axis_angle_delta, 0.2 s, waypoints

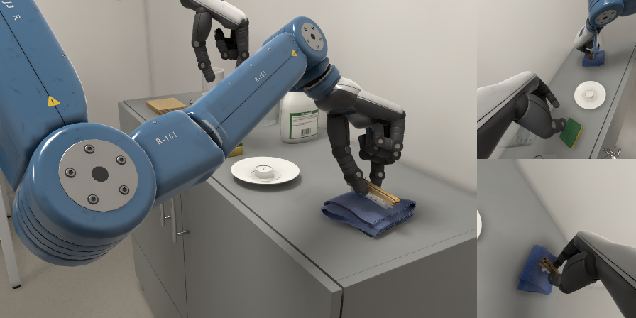R 685 -430 67, -1 -38 -93, 100 -1 0, 1, tips 22 50 176, 23 79 178, 9 64 89, -14 61 80, -31 60 72. L 584 -50 209, 1 0 -100, -85 52 0, 18, tips 21 -39 177, 22 -93 178, 9 -62 106, -14 -57 94, -30 -55 84. Camera 133 -970 412, 44 82 -37, 88 -47 0

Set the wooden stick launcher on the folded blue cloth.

right position: 0.1 0.2 -0.6; rotation: -0.24 0.85 0.46 0.4; gripper: 0.1; thumb: 0.1 1.0 -0.3; index: 0.1 -0.9 -0.3; middle: 0.0 0.0 0.0; ring: 0.0 0.0 0.0; little: 0.1 0.0 0.0
left position: 0.1 0.0 -0.1; gripper: 1.8; thumb: 0.0 0.0 0.0; index: -0.1 0.0 0.0; middle: 0.0 0.0 0.0; ring: 0.0 0.0 0.0; little: 0.0 0.0 0.0
